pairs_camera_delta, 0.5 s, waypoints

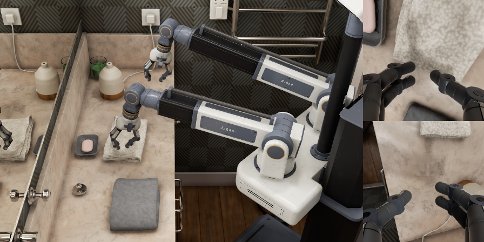R -111 -185 2023, -25 73 64, -97 -18 -17, 34, tips 0 -26 146, 12 25 147, -12 25 147. L -227 92 1839, -25 77 58, 94 6 32, 20, tips 0 18 144, 12 -19 145, -12 -19 145. Camera 1308, 1 -78 -63

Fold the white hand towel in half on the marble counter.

R: position x=+0 y=+0 z=+0 grip=+1 thumb thumb_x=+0 thumb_y=+0 thumb_z=+0 index index_x=+0 index_y=+0 index_z=+0 middle middle_x=+0 middle_y=+0 middle_z=+0 | L: position x=-7 y=-6 z=+0 rotation rx=+4.8 ry=-22.9 rz=-24.4 grip=+10 thumb thumb_x=+0 thumb_y=+7 thumb_z=+2 index index_x=+0 index_y=-4 index_z=+2 middle middle_x=+0 middle_y=-4 middle_z=+2
